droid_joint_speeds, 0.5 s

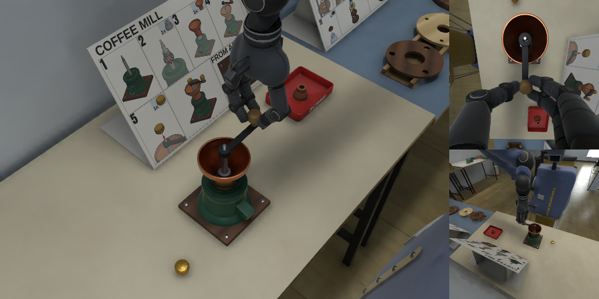R joints 141 29 -111 132 -63 36 -166, 508 -60 212, 0 0 -100, 100 0 0, 13, tips 0 -18 176, 15 17 178, -15 17 177. Torso joints 494. Camera 103 434 873, 45 -45 -77, -71 -70 0

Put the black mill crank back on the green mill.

[0.00, 0.00, 0.00, 0.00, 0.00, 0.00, 0.00, 0.87, 0.000, -0.045, 0.017, 0.000, 0.037, 0.012, 0.000, 0.035, 0.012, 0.000]
